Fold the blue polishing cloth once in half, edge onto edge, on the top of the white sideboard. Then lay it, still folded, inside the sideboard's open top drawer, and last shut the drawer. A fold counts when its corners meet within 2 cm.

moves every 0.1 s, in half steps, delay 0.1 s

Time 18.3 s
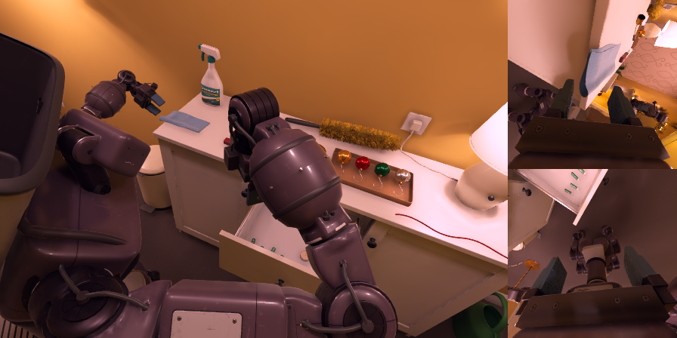C544 R505612352500600499538499407094e547605287 L413680516581547466544412481056e349670450

L540524491500500500500
L535518489500500500492
L530512489
L516506493500500500500
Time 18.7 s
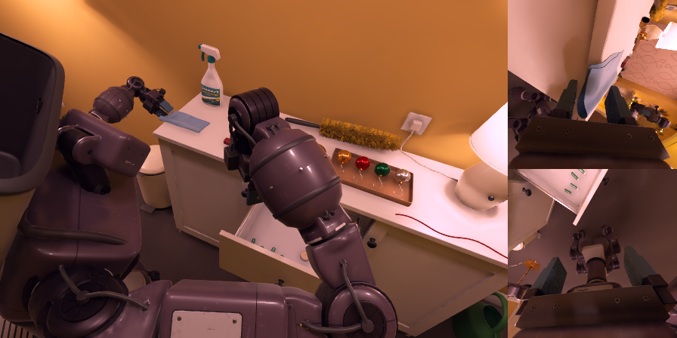C544 R505612352500600499538499407094e547605287 L421685514581547466543412482046e351674450

hold
hold
L500500500500500500460
L500500500500500500460
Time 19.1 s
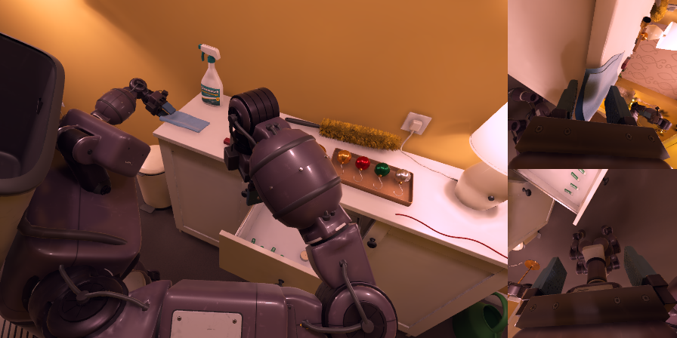C544 R505612352500600499538499407094e547605287 L423685513581547466543412482032e352674449

L500500500500500500468
hold
hold
hold
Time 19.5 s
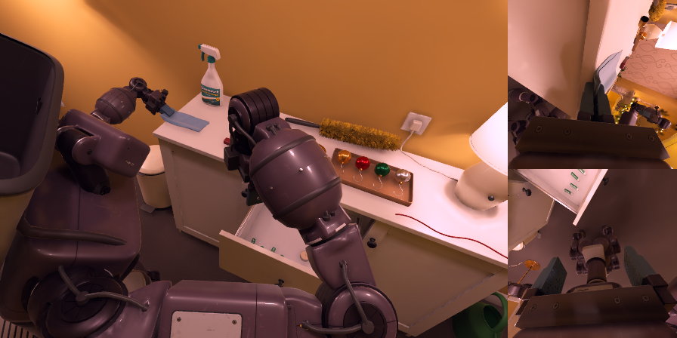C544 R505612352500600500538499407094e546605287 L423684513582547466543411481003e352674450

hold
hold
R514522492505494496500e499494463 L492482501503500512500
R529544483509488491500e497490425 L487452501504500518500
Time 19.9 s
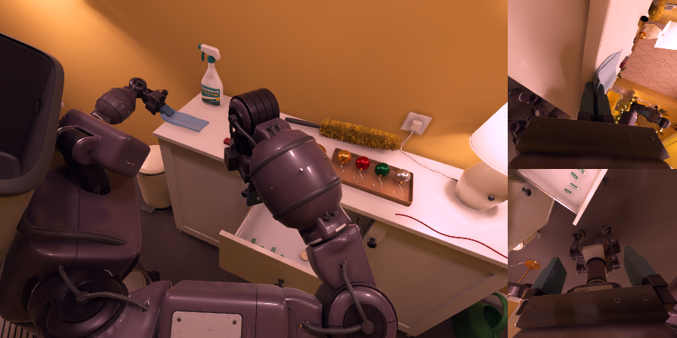C544 R507615351502600502541501409094e547605284 L422682514579551466547414481003e351672450

R534552474511486491500e493488411 L499422487503500512500e481468511
R533552475514484492500e488490413 L510414474501500502500
R534554478512484493500e490510423 L521414462498500495500
R535554476511486491500e490528432 L530414449496500491500
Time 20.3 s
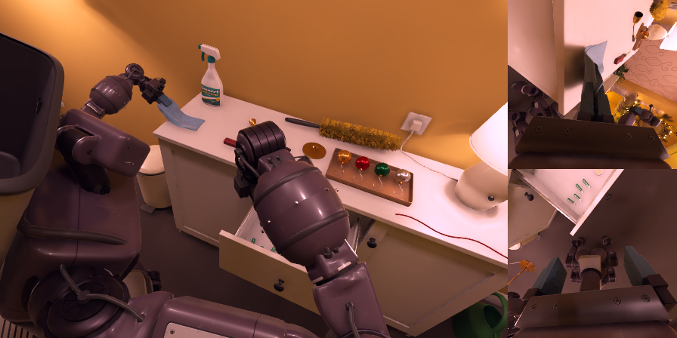C544 R514625347507599510550506413094e545605266 L424665508579552467548415480003e347667451

R535554476511486491500 L535432432
R533554477511484491500 L538450418
R533554477511484491500 L542468403501500502500
R536554478511486491500 L546482392502500505500
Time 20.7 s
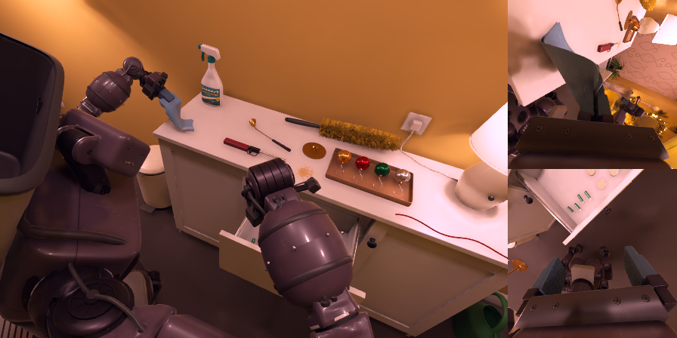C544 R522639342512597521561510422094e542612252 L434653488579552467548414481003e344668447

R535554476513486490500e474538437 L546486388503500507500
R533554477513486490500 L546486388503502507500
R533556477511484491500 L547488389503502507500
R533554477511484491500 L551490392503500507500
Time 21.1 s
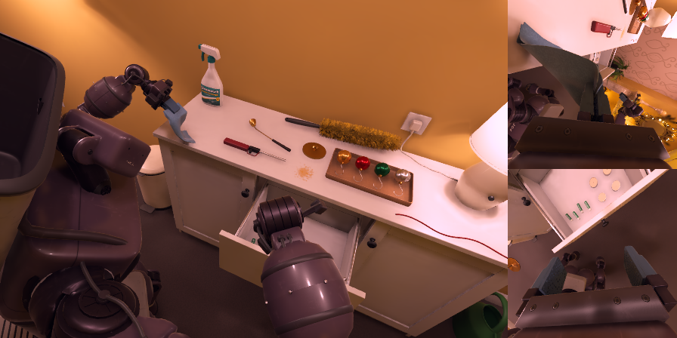C544 R530651337515594532571512430094e536619238 L444651464576557468553418478003e341668445

R533554477511486491500 L561494401504500509500
R532554479511486491495 L575500412505500511500
R530556484509488490500 L591510429506500513500
R526556489509490490489 L601516438506502513500
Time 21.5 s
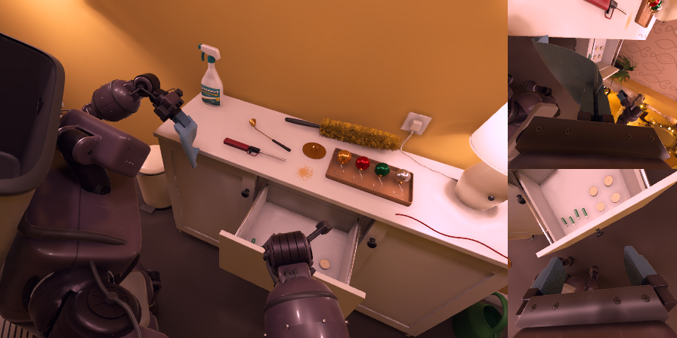C544 R537662333518589541578512439093e530623228 L462651446570565470560424475003e349662457

R525554491510490489500 L608518442506502513500
R523554492510490489492 L607518444506500513500
R519548494509490490500 L596516451506498513500
R518542496507492490500 L584514458505500511500
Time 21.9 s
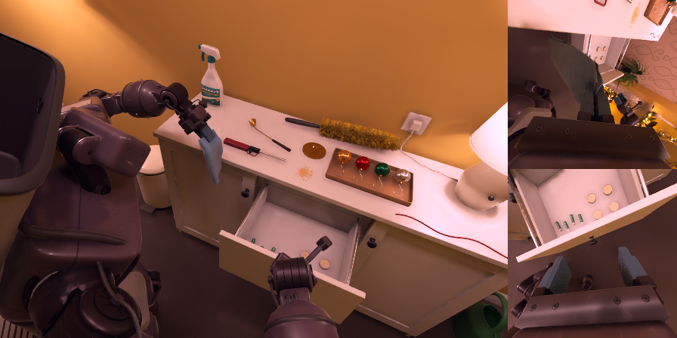C544 R541672332521585548583511445078e526627223 L481655435564571472566430473003e373649476

R515536495505494491495 L575512462504500509500e604420548
R514532496506494493500 L565510469505500507500e592422534
R512528497504496494500 L557508475505500507500e584470517
R510526498504496494500 L552508475503500507500e588534501
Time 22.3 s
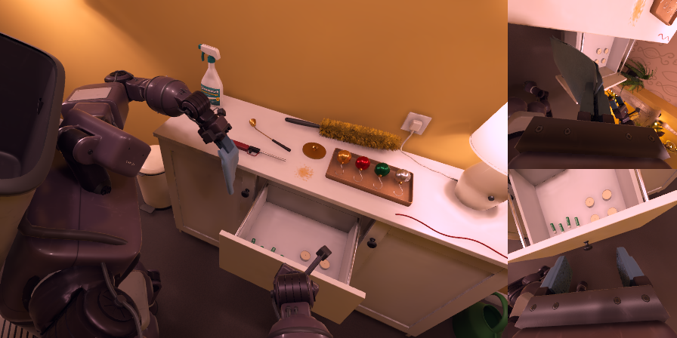C544 R544680331524582553586508449073e524629222 L496657427559576475571436471003e394636484

R512532497504494494494 L558512472503500507500e599578487
R515536495506494493500 L572514464504500509500e620594471
R515542495508492492495 L584514456505500511500e635572464
R520546496509492490500 L591516453506500515500e638538461
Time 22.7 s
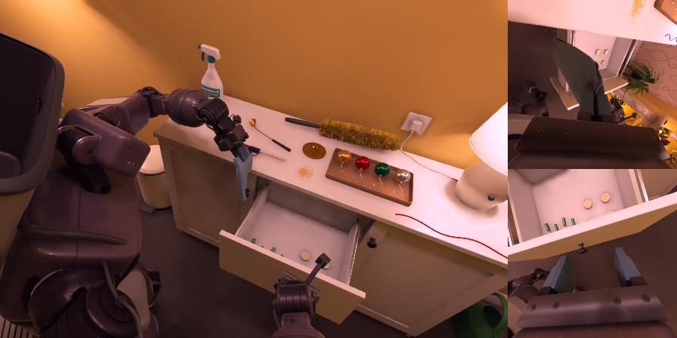C544 R547687331525578557588506453062e522633220 L510660420554581476574441469003e419653479

R521552493509490490494 L593522454509500520500e636518457
R523554492510490487500 L592528457511500524500e630508449
R522554495510490487500 L589532463511500526500e622502444
R514538496 L561522475510500517500
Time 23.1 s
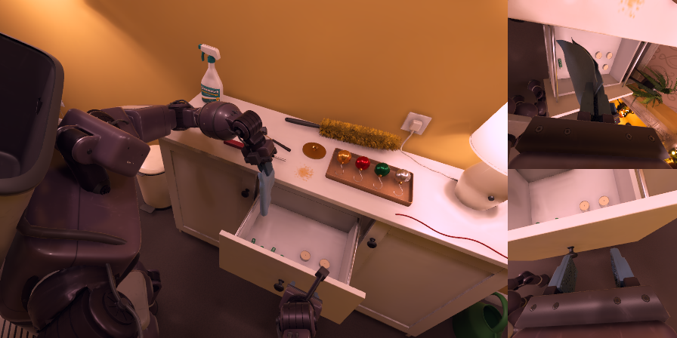C544 R552698330527571564592501460056e520639220 L531665411540590482583457465003e448656468

R507516497503498497500 L524510489
R500498500 L503500501501498502500
R500498500500500500500
hold
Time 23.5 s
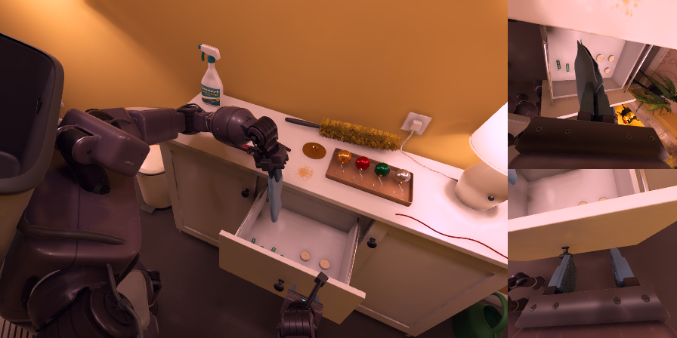C544 R553700330528570566592500461056e520640219 L534666410537592485585460465003e452655466

R500502500 L498502501
hold
hold
R500500500
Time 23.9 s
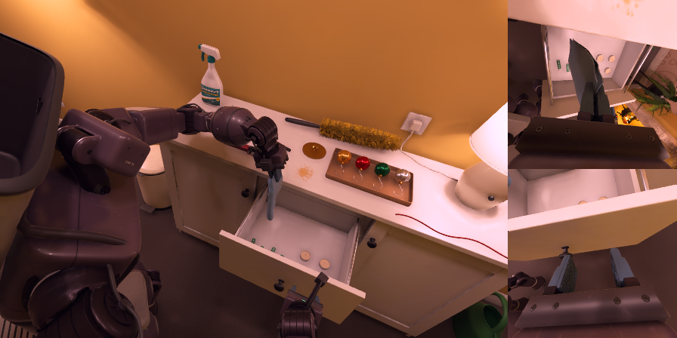C544 R553701330528570566592500461056e520640219 L534666410537592484585460465003e452655466

hold
hold
hold
hold
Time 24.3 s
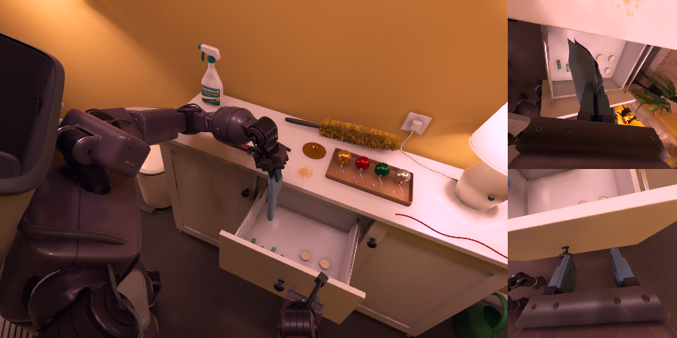C544 R553700330528570566592500461056e520640219 L534666410537592484585460465003e452655466

hold
hold
hold
hold
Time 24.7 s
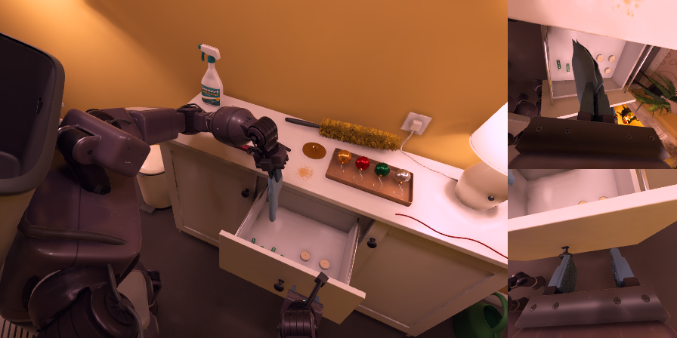C544 R553700330528570566592500461056e520640219 L534666410537592484585460465003e452655466

hold
hold
hold
hold
